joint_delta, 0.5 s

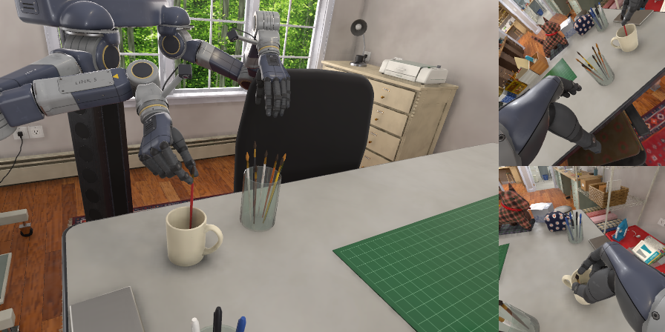R joints 88 75 -89 129 26 -90 130, 444 -397 171, 64 5 -77, 14 -99 4, 8, tips 15 30 124, 16 63 125, 6 44 71, -10 41 63, -21 39 57. L joints 10 76 -49 86 66 -90 6, 498 -52 235, -1 -3 -100, -55 84 -2, 96, tips 15 12 123, 21 -106 124, 4 -106 125, -13 -107 122, -28 -104 102. Torso joints 531. Camera 696 -901 478, -23 87 -45, 95 30 9

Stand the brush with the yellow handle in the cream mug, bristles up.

R509507520513520490491502t500499500i499501501m500500502r500500502l500500502
